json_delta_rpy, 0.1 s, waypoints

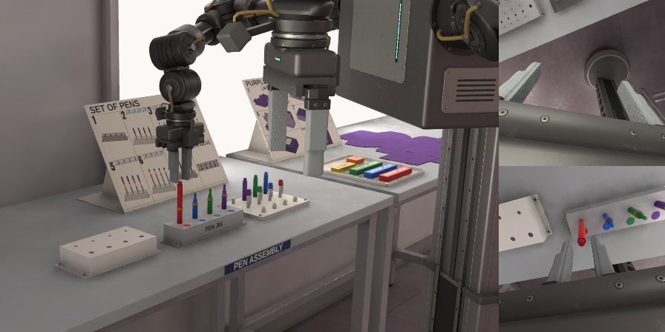R 393 -428 1016, -1 0 -100, -83 -55 0, 26. L 435 413 1271, 0 0 -100, 0 -100 0, 110. Base. Camera 730 1197 1465, -29 -93 -25, -96 29 3

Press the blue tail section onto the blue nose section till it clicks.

{"right": {"position": {"x": -3.8, "y": -3.3, "z": 27.3}, "rotation": {"roll": 0.1, "pitch": -0.1, "yaw": 0.5}}, "left": {"position": {"x": -0.6, "y": 1.3, "z": -0.5}}, "base": {"forward": -0.3, "left": 0.0, "turn_left": 0.0}}
